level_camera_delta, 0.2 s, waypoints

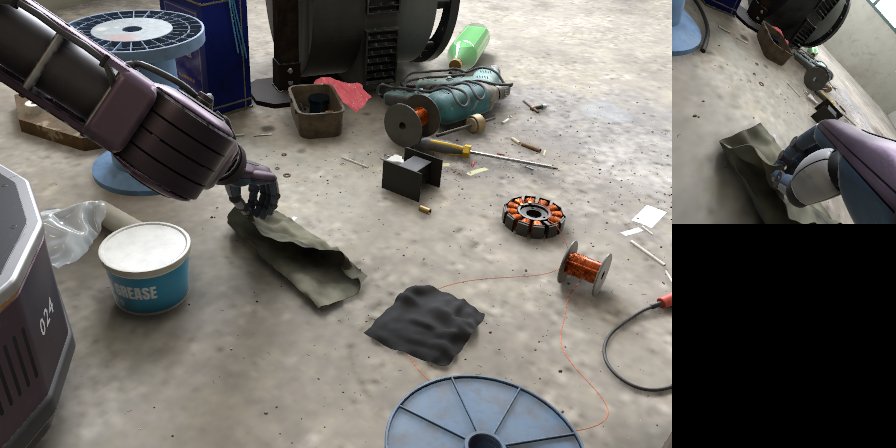R -126 557 898, 3 100 4, 55 -5 83, 0, tips 15 40 101, 18 51 105, 4 48 104, -11 46 102, -23 48 92. Camera 636, 1 54 84, 100 -2 0

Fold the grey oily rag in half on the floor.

R520500570500490501500t500511495i499490496m500496499r500499500l500499500
